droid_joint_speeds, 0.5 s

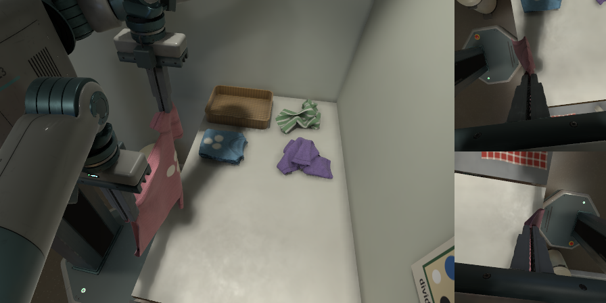R joints 89 43 -75 141 -79 100 8, 391 -177 316, 0 0 -100, -100 -1 0, 4. L joints 101 24 -76 131 110 -98 19, 388 64 393, 0 1 -100, 100 0 0, 3. Torso joints 778. Base. Camera 634 -385 772, -15 66 -74, 98 21 -1

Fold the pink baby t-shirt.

[-0.18, -0.01, -0.10, -0.33, -0.31, -0.03, -0.36, 0.99, -0.19, 0.04, -0.13, -0.27, -0.31, -0.02, -0.36, 0.99, 0.000, 0.000, 0.000, 0.000]
